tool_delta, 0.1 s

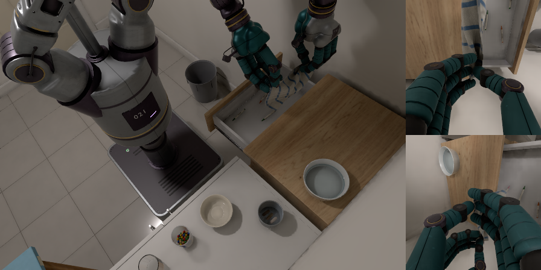R 128 857 699, 44 76 -48, -50 65 57, 0, tips 0 -12 231, 37 -1 232, 0 15 237, -37 3 232. L 288 894 811, 0 100 0, -65 0 76, 0, tips 0 13 230, 37 -4 232, 0 -15 236, -37 -5 232. Camera 1220, -13 86 49, 99 15 0

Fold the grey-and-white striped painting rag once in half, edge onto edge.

R500500500t500512495i500500500m500487495r500500500 L500500500t500491496i500500500m500511496r500499500
